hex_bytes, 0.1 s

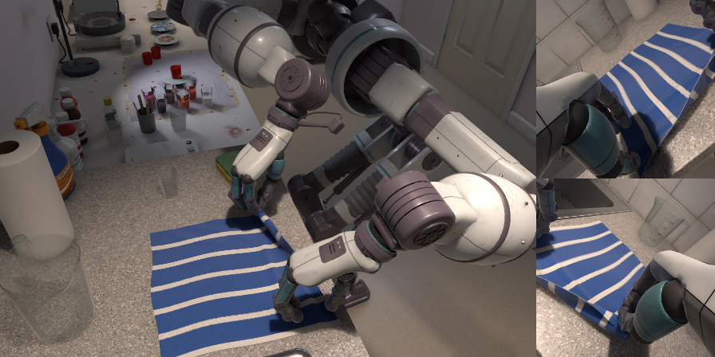R -13 616 679, -1 100 0, -80 -1 -60, 0, tips 20 55 150, 26 67 154, 6 65 153. L 83 641 459, -1 100 -1, 99 1 12, 40, tips 22 -28 153, 30 -88 154, 6 -88 155. Camera 832, 1 63 78, 100 -1 0

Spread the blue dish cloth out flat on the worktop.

800800800800800800FFF800800800800800800800800800802802830800800800A85800800800800800800800800800
